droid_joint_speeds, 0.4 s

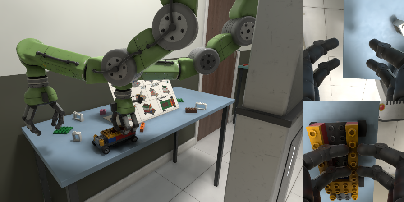R joints -55 5 35 51 36 -111 -87, 345 178 50, 0 1 -100, -100 5 0, 10, tips 18 -13 129, 18 13 129, -18 12 128, -18 -11 128. L joints 30 0 44 58 135 127 -163, 467 424 113, 0 0 -100, 5 -100 0, 45, tips 19 31 147, 18 -30 147, -18 -31 147, -18 30 147. Torso joints 767. Base. Camera -237 587 413, 69 -66 -31, -69 -72 0

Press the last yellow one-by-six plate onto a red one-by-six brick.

[0.00, -0.01, 0.05, 0.01, 0.03, -0.06, 0.04, 1.00, 0.000, 0.000, 0.000, 0.000, 0.000, 0.000, 0.000, 0.000, 0.000, 0.000, 0.000, 0.000, 0.00, -0.01, 0.01, 0.01, 0.00, 0.00, 0.00, 0.64, 0.000, 0.000, 0.000, 0.000, 0.000, 0.000, 0.000, 0.000, 0.000, 0.000, 0.000, 0.000, 0.000, 0.000, 0.000, 0.000]
